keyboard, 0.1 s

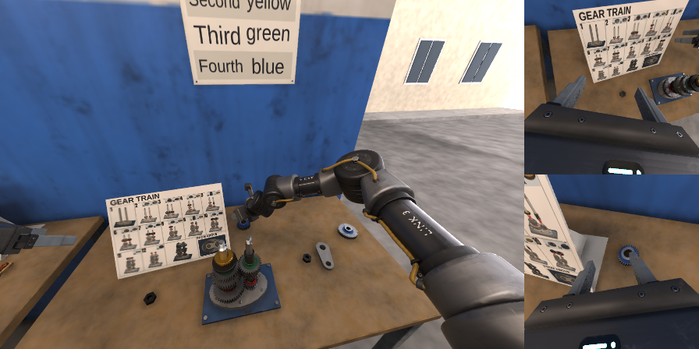R -92 527 573, -44 71 54, 78 0 63, 61. L -493 333 284, 14 77 63, 97 0 -22, 88. Base. Head -11 30. Camera 1448, 0 50 87, 100 0 0

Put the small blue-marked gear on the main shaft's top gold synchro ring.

R> f17 w14 q1
